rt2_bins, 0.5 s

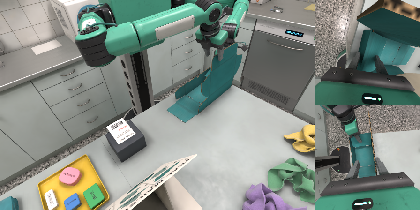R 538 86 244, -7 37 -93, 99 17 0, 51. L 473 221 64, 16 -32 -93, 23 -91 35, 46. Camera 997 -460 625, -64 35 -68, 55 83 -10

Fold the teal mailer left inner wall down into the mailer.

0 128 128 128 128 128 128 137 130 127 129 125 127 111 151
